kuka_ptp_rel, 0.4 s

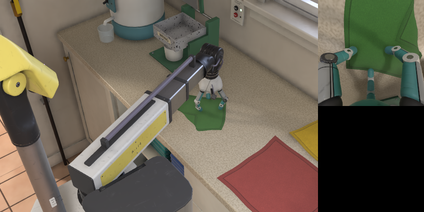R joints 70 93 93 0 -90 -98, 262 -589 915, 1 0 -100, 88 47 1, 74, tips 0 -45 146, 39 22 147, -39 22 147. Torso joints 681. Camera -737 270 2114, 63 -39 -67, -57 -82 -6

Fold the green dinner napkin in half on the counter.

PTP_REL {A1 0.24, A2 -3.0, A3 -2.9, A4 0.28, A5 0.26, A6 -0.15}
GRIP(74.6)
SET_thumb({thumb_x 0.0, thumb_y 1.1, thumb_z 0.9})
